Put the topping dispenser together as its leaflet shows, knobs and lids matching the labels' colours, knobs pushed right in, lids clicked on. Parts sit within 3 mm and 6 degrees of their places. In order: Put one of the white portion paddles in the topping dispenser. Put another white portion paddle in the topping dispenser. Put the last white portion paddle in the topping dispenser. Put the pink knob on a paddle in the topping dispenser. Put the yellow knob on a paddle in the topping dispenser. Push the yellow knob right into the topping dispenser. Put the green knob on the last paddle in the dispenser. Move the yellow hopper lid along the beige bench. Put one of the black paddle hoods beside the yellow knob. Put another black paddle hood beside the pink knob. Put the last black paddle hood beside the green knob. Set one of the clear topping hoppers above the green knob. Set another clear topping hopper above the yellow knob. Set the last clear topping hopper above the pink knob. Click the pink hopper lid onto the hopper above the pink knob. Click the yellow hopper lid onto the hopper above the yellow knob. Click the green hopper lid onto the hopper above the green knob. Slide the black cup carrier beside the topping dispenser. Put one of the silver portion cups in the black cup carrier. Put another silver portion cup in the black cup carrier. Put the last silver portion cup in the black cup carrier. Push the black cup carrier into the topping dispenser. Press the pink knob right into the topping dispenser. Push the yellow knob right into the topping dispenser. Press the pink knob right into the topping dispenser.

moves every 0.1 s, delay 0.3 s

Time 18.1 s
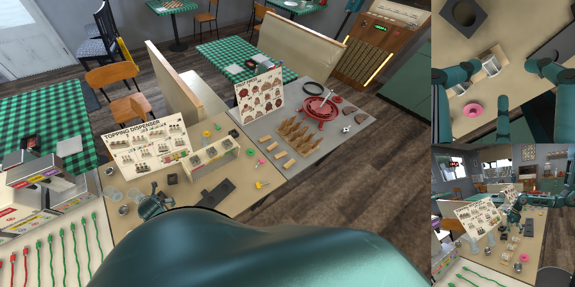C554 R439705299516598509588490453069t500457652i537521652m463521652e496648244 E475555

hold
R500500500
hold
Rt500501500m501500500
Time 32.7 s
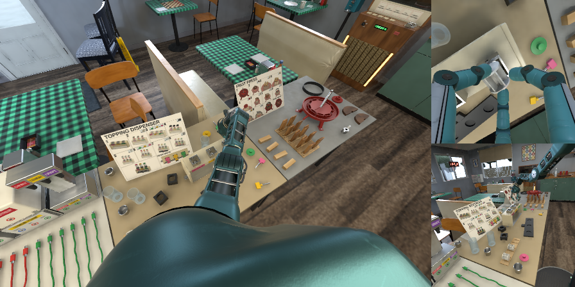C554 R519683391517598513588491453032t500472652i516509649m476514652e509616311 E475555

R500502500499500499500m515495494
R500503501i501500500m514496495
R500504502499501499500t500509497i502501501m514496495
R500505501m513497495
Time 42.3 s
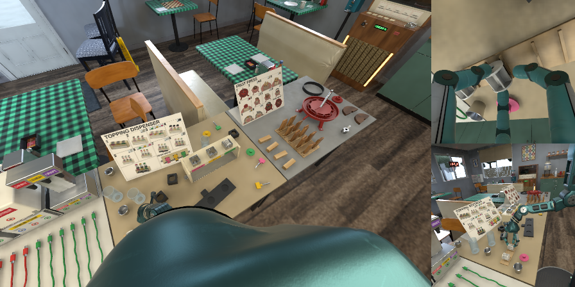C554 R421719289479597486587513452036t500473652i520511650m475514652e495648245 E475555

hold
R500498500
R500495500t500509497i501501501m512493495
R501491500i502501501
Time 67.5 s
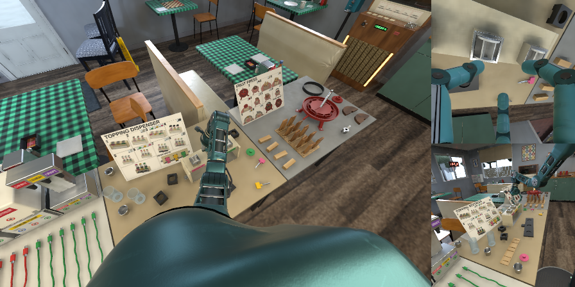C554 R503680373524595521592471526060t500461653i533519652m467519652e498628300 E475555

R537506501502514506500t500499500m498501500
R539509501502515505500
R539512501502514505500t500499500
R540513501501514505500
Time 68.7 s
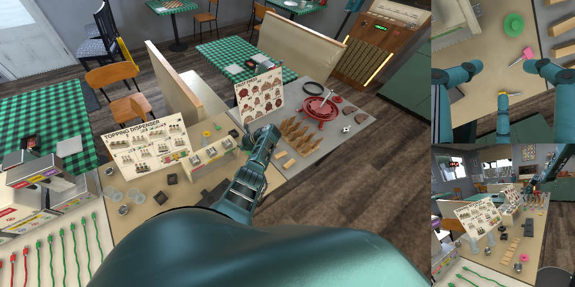C554 R548689373513598518595492469064t500459653i535520652m465520652e524621300 E475555

hold
hold
R499501500
B500500499
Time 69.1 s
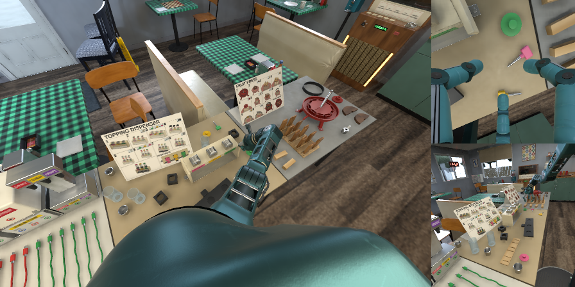C554 R549689373514597518594493468065t500459653i535520652m465520652e525620301 E475555

R499500500 B500500498
B500500497
R498500501500499500500 B500500497
R497500501 B500500496
R497499501 B500500495
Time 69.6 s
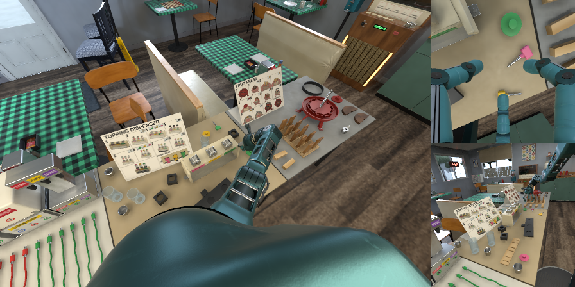C554 R548689373514597518594493468065t500459653i535520652m465520652e525620301 E475555

R497500501 B500500494
R496500501500499500500 B500500494
R495500501 B500500494
R494500502500499500500 B500500493
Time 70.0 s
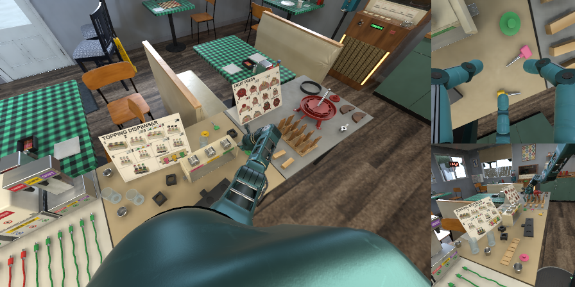C554 R547689374513597518595493469065t500459653i535520652m465520652e524621301 E475555

R493500502500498500500 B500500492
R493499502 B500500492
R492500502500499500500 B500500491
R492500502500498500500 B500500490
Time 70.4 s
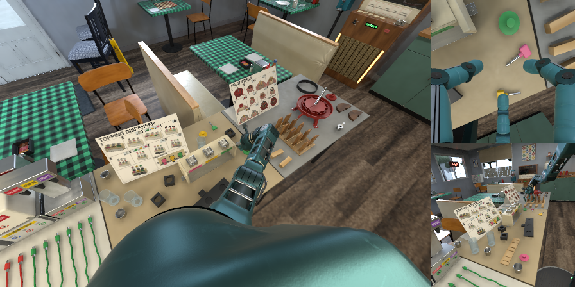C554 R545689375513597518595493470065t500459653i535520652m465520652e523621301 E475555

R491500502 B500500490
R490500502500498500500 B500500489
R489500503500498500500 B500500488
R489500503500498500500 B500500488
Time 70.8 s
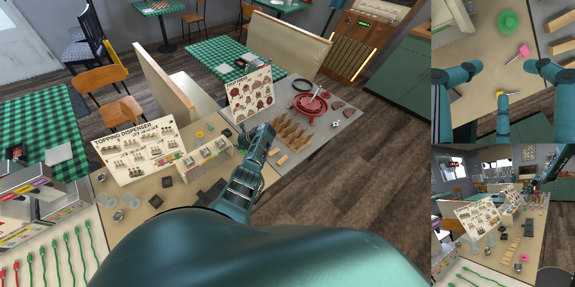C554 R542689375513597518596493473065t500459653i535520652m465520652e522621301 E475555

R488500502500498500500 B500500488
R488500502500497500500 B500500487
R487500502 B500500486
R487500503500498500500 B500500485
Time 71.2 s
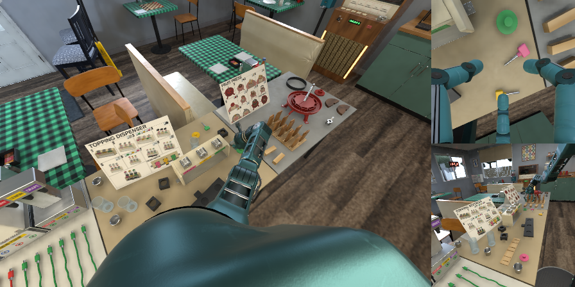C554 R536689377512597519597492476065t500459653i535520652m465520652e519622302 E475555

R486500503500497500500 B500500485
R485499503500497500500 B500500485
R484500503500497501500 B500500484
R485500502500497501500 B500500483
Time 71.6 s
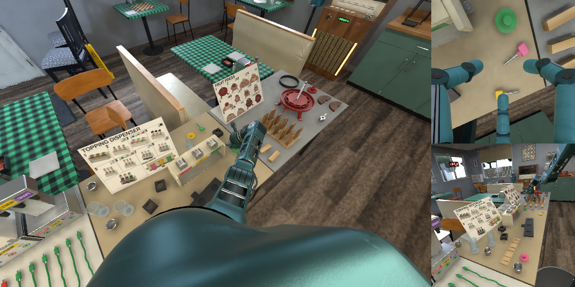C554 R531689378512597519597492479065t500459653i535520652m465520652e517623302 E475555

R484500502500497500500 B500500482
R482500502500496500500 B500500482
R482500503500496500500 B500500482
R481500502500497500500 B500500482
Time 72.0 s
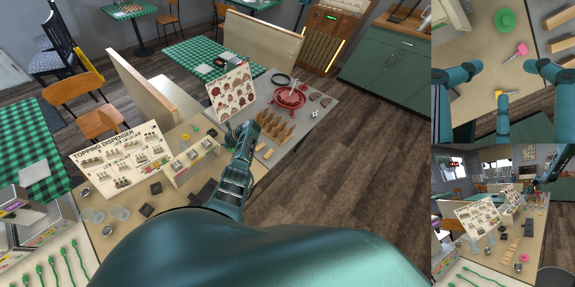C554 R525689379510598520598493484065t500459653i535520652m465520652e514623303 E475555

R481500502500497500500 B500500481
R480500501500496500500 B500500480
R481500501500496500500 B500500480
R480500500500496500500 B500500480
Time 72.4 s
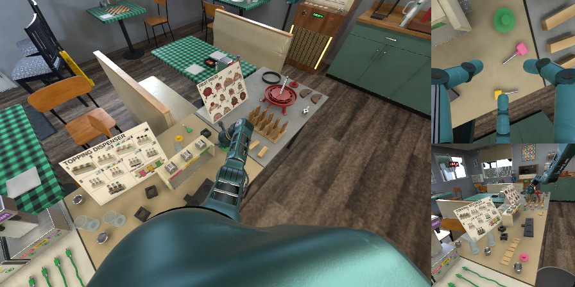C554 R516689380510597520599493489065t500459653i535520652m465520652e510624303 E475555

R479500501500496500500 B500500479
R478500501500496500500 B500500479
R479500500500496500500 B500500478
R478500499500496501500 B500500478
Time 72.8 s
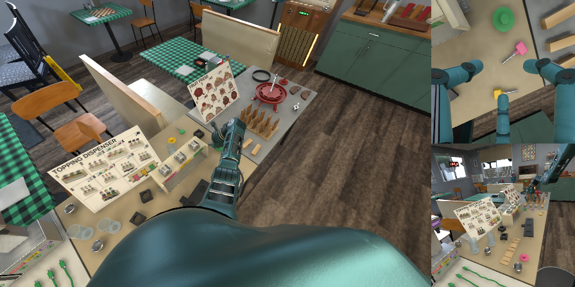C554 R508689380509597521600492495065t500459653i535520652m465520652e506625303 E475555

R478500499500496501500 B500500478
R477500499500495500500 B500500478
R476500499500495500500 B500500477
R476500498500496500500 B500500476
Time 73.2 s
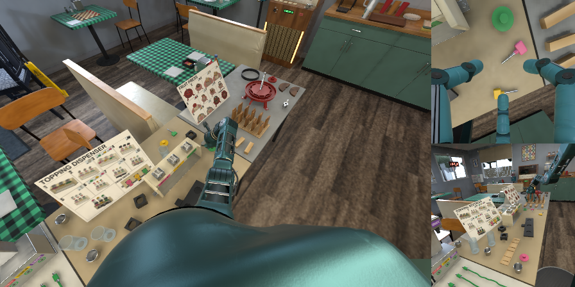C554 R498689380507598521600493501065t500459653i535520652m465520652e502625303 E475555

R476500498500496500500 B500500476
R477500497500495500500 B500500476
R476499497500495500500 B500500476
R475500496500495500500 B500500476
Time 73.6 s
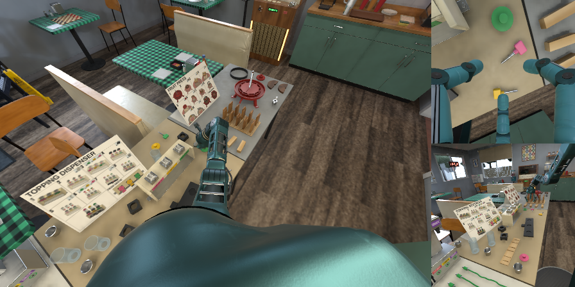C554 R488689380506598521599493507065t500459653i535520652m465520652e498626303 E475555

R475500496500495500500 B500500476
R474500496500495501500 B500500475
R475500495500495501500 B500500475
R476500494500495500500 B500500475
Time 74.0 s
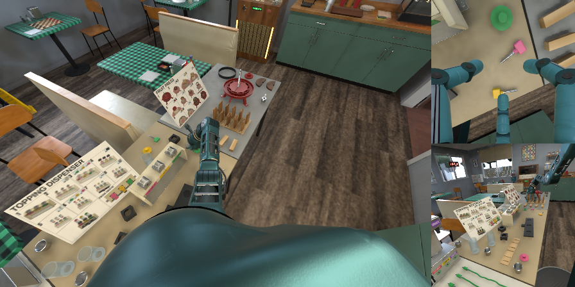C554 R477689378504597522599492515065t500459653i535520652m465520652e493627302 E475555

R475500494500495500500 B500500475
R474500493500495500500 B500500475
R474500493500495500500 B500500474
R475500492500495500500 B500500474
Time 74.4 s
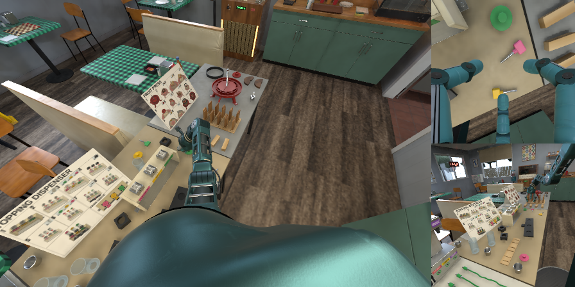C554 R467689376502597522597492522065t500459653i535520652m465520652e489627301 E475555

R475500492500495500500 B500500474
R475500491500495501500 B500500475
R475500491500495501500 B500500474
R475500490500495500500 B500500474
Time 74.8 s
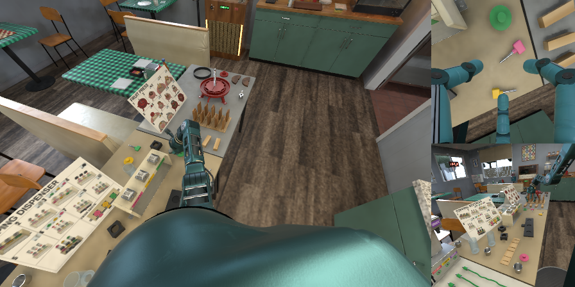C554 R454689372501597522595492530065t500459653i535520652m465520652e483628300 E475555

R475500490500495500500 B500500474
R475500489500495500500 B500500474
R475500489500495500500 B500500474
R475499488500495500500 B500500475
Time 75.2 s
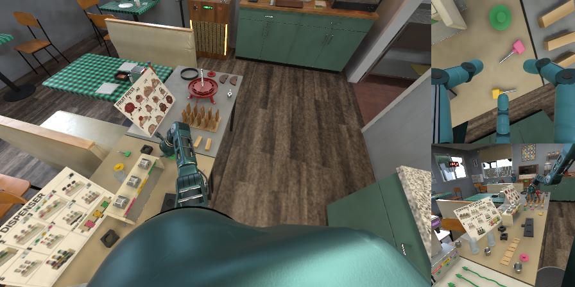C554 R444689369499597523593492536065t500459653i535520652m465520652e479628298 E475555

R476499488500495500500 B500500475
R476500487500495501500 B500500474
R476500487500495501500 B500500474
R477500487500495500500 B500500475
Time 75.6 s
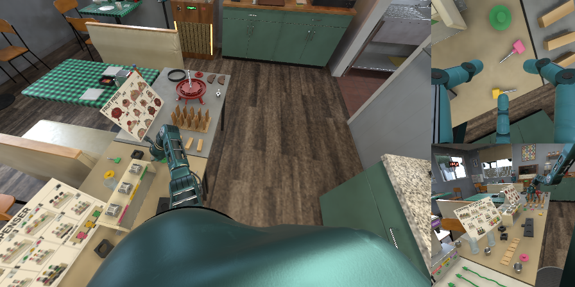C554 R432689363498597522589492544065t500459653i535520652m465520652e474628296 E475555

R477500487500495500500 B500500475
R478500486500495500500 B500500475
R478499485500495500500 B500500475
R479500485500495500500 B500500475
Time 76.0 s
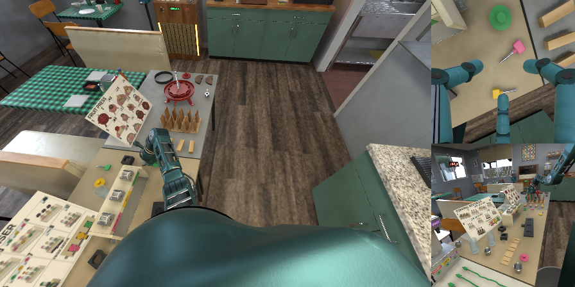C554 R423689358496597522586492550065t500459653i535520652m465520652e470628295 E475555

R479500485499495500500 B500500475
R479500485499495500500 B500500476
R479500484500495501500 B500500476
R480500483500495501500 B500500476
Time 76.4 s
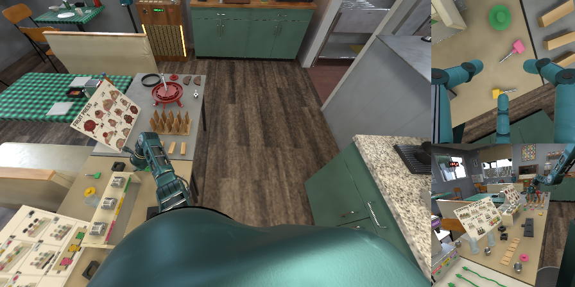C554 R414689352494597522582492556065t500459653i535520652m465520652e466628292 E475555

R481500484500495500500 B500500476
R481499484500495500500 B500500477
R481500483500495500500 B500500477
R482500483500495500500 B500500477
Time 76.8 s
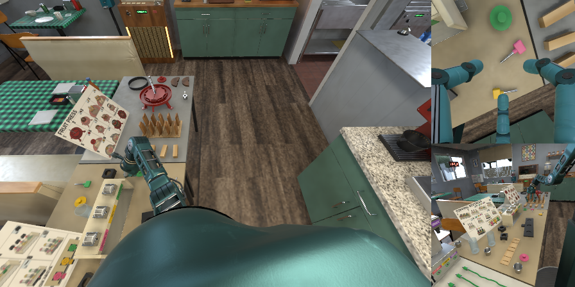C554 R404689344492597521577493563065t500459653i535520652m465520652e462628290 E475555

R483500484500495500500 B500500478
R483500484500496500500 B500500479
R483500483500496500500 B500500479
R485500483500496500500 B500500479
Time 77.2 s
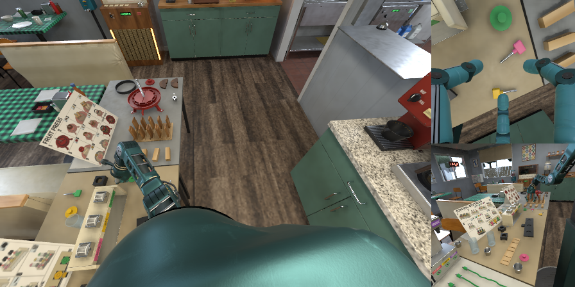C554 R397689338491597521573492568065t500459653i535520652m465520652e458628287 E475555

R486500484499495501500 B500500479
R486500484499495501500 B500500479
R486500484500496500500 B500500480
R486500483500496500500 B500500481
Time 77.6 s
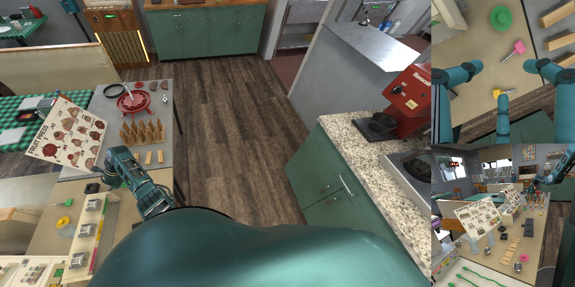C554 R390689330490597520569492572065t500459653i535520652m465520652e455627285 E475555

R487500483500496500500 B500500481
R487500484500496500500 B500500481
R488500484500496500500 B500500482
R488499484500496500500 B500500483
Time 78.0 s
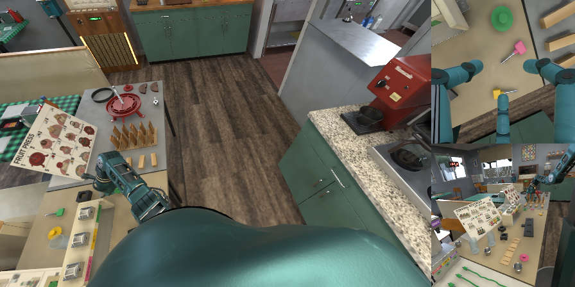C554 R384689323488597519564493577065t500459653i535520652m465520652e452627282 E475555

R489499485500497500500 B500500483
R489500485500497500500 B500500483
R490500485500497500500 B500500484
R491500486500497500500 B500500485
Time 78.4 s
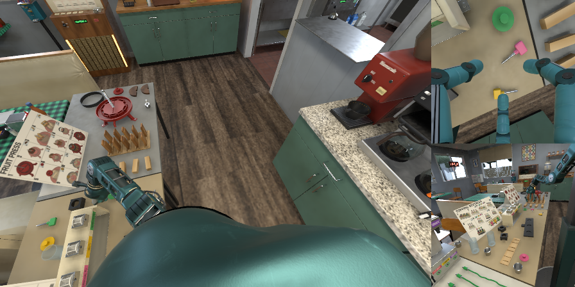C554 R378689316487597519559492580065t500459653i535520652m465520652e449626280 E475555

R491500486500497501500 B500500485
R491500486499496501500 B500500485
R492500486499496500500 B500500486
R493500487500497500500 B500500487
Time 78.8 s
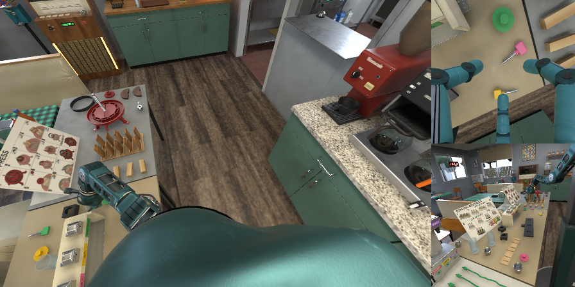C554 R374689310487597518556492583065t500459653i535520652m465520652e447626278 E475555

R493500488500498500500 B500500488
R493500488500498500500 B500500488
R493500488500497500500 B500500489
R495500489500497500500 B500500489
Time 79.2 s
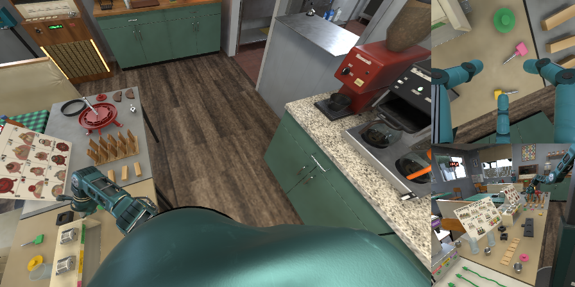C554 R371689304485597517552493585065t500459653i535520652m465520652e445626275 E475555

R495499489500498500500 B500500490
R495500490500498500500 B500500490
R495500491500498500500 B500500491
R495500491500498500500 B500500492
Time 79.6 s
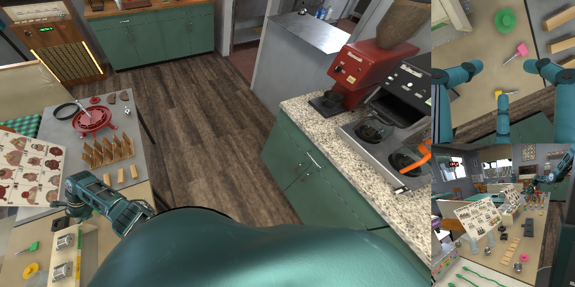C554 R368689299485597517548493587065t500459653i535520652m465520652e443625274 E475555

R496500491500498500500 B500500493
R496500492 B500500493
R496499493500499500500 B500500493
R497499494500498500500 B500500494
